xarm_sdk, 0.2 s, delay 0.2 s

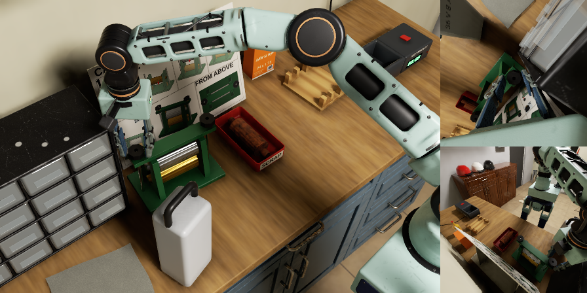R 626 262 1008, 0 0 -100, 71 71 0, 44. Base. Camera -9 615 1876, 45 -44 -77, -68 -73 1
arm.set_servo_cartesian([625.5, 262.2, 1008.3, -179.9, 0.0, 135.1])
arm.set_gripper_position(273)
base.move(0.0, 0.0, 0.0)

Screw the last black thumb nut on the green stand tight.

arm.set_servo_cartesian([625.9, 261.7, 1007.8, -179.8, 0.0, 179.1])
